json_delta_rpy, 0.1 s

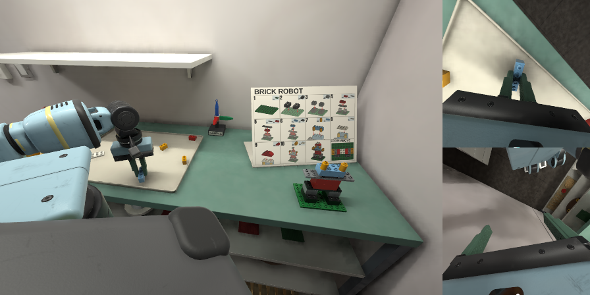R 270 -310 326, 0 0 -100, 0 100 0, 110. L 156 597 33, -1 0 -100, -98 19 1, 15. Base. Head 60 33. Camera 180 78 421, 41 73 -55, 87 -49 0

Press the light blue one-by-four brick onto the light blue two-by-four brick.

{"left": {"position": {"x": 12.8, "y": -9.5, "z": 14.2}, "rotation": {"roll": 0.0, "pitch": 0.0, "yaw": -1.0}, "grip": 0.00}}
